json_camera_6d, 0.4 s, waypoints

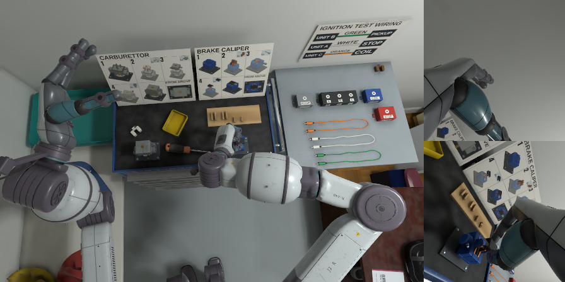R 103 -2 1003, 57 10 82, -4 -99 15, 7, tips 21 39 153, 24 77 154, 9 55 82. L -225 -137 518, 80 -59 -2, 56 76 -34, 119, tips 21 14 152, 30 -130 154, 6 -130 154. Base. Camera 1077, 0 -25 -97
{"right": {"position": [0.103, -0.002, 1.003], "rotation": [-0.824, 0.119, 0.554, -0.043, -0.988, 0.147], "gripper": 0.007, "thumb": [0.021, 0.039, 0.153], "index": [0.024, 0.077, 0.154], "middle": [0.009, 0.055, 0.082]}, "left": {"position": [-0.225, -0.137, 0.518], "rotation": [-0.213, -0.263, -0.941, 0.556, 0.760, -0.338], "gripper": 0.119, "thumb": [0.021, 0.014, 0.152], "index": [0.030, -0.130, 0.154], "middle": [0.006, -0.130, 0.154]}, "base": [0.000, 0.000, 0.000]}

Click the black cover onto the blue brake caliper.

{"right": {"position": [0.100, -0.003, 1.009], "rotation": [-0.814, 0.125, 0.568, -0.036, -0.986, 0.165], "gripper": 0.000, "thumb": [0.021, 0.042, 0.152], "index": [0.024, 0.074, 0.153], "middle": [0.009, 0.055, 0.083]}, "left": {"position": [-0.225, -0.138, 0.518], "rotation": [-0.213, -0.263, -0.941, 0.556, 0.760, -0.338], "gripper": 0.119, "thumb": [0.021, 0.013, 0.152], "index": [0.030, -0.130, 0.154], "middle": [0.006, -0.130, 0.154]}, "base": [0.000, 0.000, 0.000]}
